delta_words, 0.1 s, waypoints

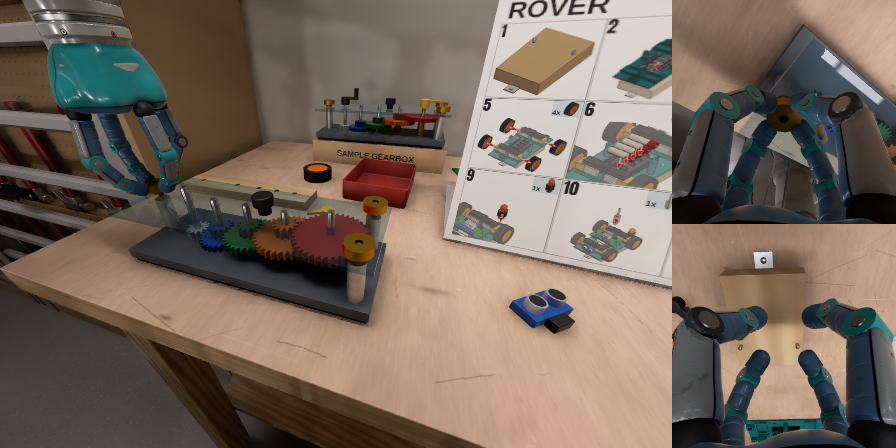R 649 55 -40, 0 100 0, -43 0 90, 37, tips 0 -25 123, 26 0 123, 0 25 123, -25 0 123. L -211 109 263, 1 100 1, 45 -1 90, 19, tips 0 15 123, 16 0 123, 0 -17 123, -17 0 123. Base. Head 26 33. Camera 195, 0 55 84, 100 0 0

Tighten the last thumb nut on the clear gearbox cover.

R left 1 close 1t500500500i500500500m500500500r500500500 L left 2 up 1 near 1 cw 43 close 14t500485492i482500490m500520489r521500488 B500500500
